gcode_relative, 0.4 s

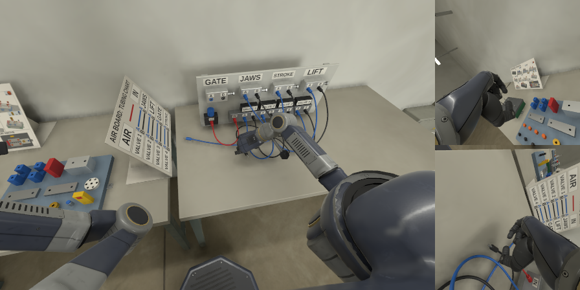R 508 -309 908, 41 -17 -89, 4 98 -17, 10, tips 17 29 106, 18 64 108, 6 44 74, -10 40 66, -21 39 59. L 481 419 1209, 47 33 -82, -67 -47 -57, 9, tips 17 -30 106, 18 -65 108, 7 -43 74, -10 -40 66, -21 -39 59. Base. Head -20 50. Camera 106 -27 1514, 60 -22 -77, -34 -94 0

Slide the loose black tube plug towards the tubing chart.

T1 G91 G1 X4.7 Y-3.6 Z-8.8 A0.0 B0.1 C0.5 S9.4
T2 G91 G1 X0.0 Y0.0 Z0.0 A0.0 B0.0 C0.0 S9.0
